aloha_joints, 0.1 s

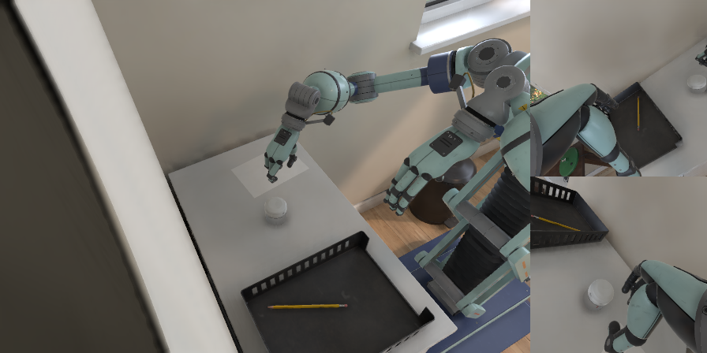R joints 50 48 -29 95 60 -78 -1, 626 -323 118, 5 -3 -100, 90 43 3, 33, tips 15 14 109, 15 80 110, 6 43 74, -10 40 66. L joints 100 17 -67 105 67 -109 79, 504 -3 314, 0 0 -100, -100 0 0, 96, tips 15 12 123, 21 -106 124, 4 -106 125, -13 -107 122. Torso joints 408. Camera 917 274 844, -25 -62 -74, -89 44 -7
[1.752, 0.297, -1.176, 1.839, 1.173, -1.905, 1.382, 1.00, 0.015, 0.012, 0.123, 0.021, -0.106, 0.124, 0.004, -0.106, 0.125, -0.013, -0.107, 0.122, 0.867, 0.834, -0.507, 1.650, 1.051, -1.364, -0.016, 0.34, 0.015, 0.014, 0.109, 0.015, 0.080, 0.110, 0.006, 0.043, 0.074, -0.010, 0.040, 0.066, 0.408]

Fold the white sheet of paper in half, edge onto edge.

[1.752, 0.297, -1.176, 1.838, 1.173, -1.905, 1.382, 1.00, 0.015, 0.012, 0.123, 0.021, -0.106, 0.124, 0.004, -0.106, 0.125, -0.013, -0.107, 0.122, 0.820, 0.905, -0.459, 1.626, 1.064, -1.342, 0.008, 0.39, 0.015, 0.010, 0.115, 0.015, 0.081, 0.112, 0.006, 0.043, 0.074, -0.010, 0.040, 0.066, 0.408]
